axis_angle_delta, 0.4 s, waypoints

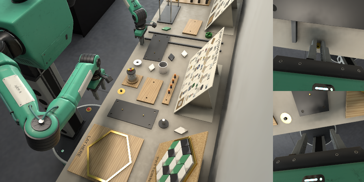R 370 -74 133, 0 0 -100, 0 -100 0, 59. L 370 488 16, 0 0 -100, 0 -100 0, 11. Base. Camera 879 -632 975, -31 56 -77, 92 37 -10

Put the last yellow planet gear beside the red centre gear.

right position: 0.0 0.0 0.0; rotation: -0.28 0.96 0.04 0.1
left position: 0.6 -2.2 5.3; rotation: -0.01 -0.02 -1.00 2.5; gripper: 0.0
base: 0.0 0.0 0.0
